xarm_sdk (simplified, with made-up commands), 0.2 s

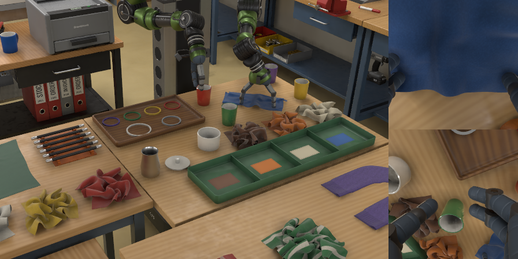R 360 -201 162, 17 0 -99, -92 35 -16, 36, tips 0 -27 145, 12 26 147, -12 26 146. L 364 83 16, 0 -1 -100, 76 65 -1, 118, tips 0 67 145, 12 -69 147, -12 -65 147. Base. Camera 1861 -1159 1003, -73 46 -50, 52 85 1
right.set_servo_cartesian([360.1, -201.0, 161.7, -170.8, 3.4, -110.1])
right.set_gripper_position(240)
right.move_thumb(0.0, -27.0, 145.4)
right.move_index(11.5, 25.7, 146.6)
right.move_middle(-11.5, 25.8, 146.5)
left.set_servo_cartesian([363.8, 83.4, 15.7, -179.7, 0.4, 130.5])
left.set_gripper_position(792)
left.move_thumb(0.0, 67.4, 145.0)
left.move_index(11.5, -69.1, 146.8)
left.move_middle(-11.5, -65.4, 146.7)
base.move(0.0, 0.0, 0.0)

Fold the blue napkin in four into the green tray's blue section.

right.set_servo_cartesian([360.5, -201.2, 161.5, -170.8, 3.4, -110.1])
right.move_index(11.5, 25.8, 146.5)
right.move_middle(-11.5, 26.4, 146.3)
left.set_servo_cartesian([356.2, 79.5, 12.4, -180.1, 0.2, 120.5])
left.set_gripper_position(773)
left.move_thumb(0.0, 65.8, 145.5)
left.move_index(11.5, -68.3, 147.1)
left.move_middle(-11.5, -64.8, 147.0)
base.move(-0.1, 0.1, 0.0)
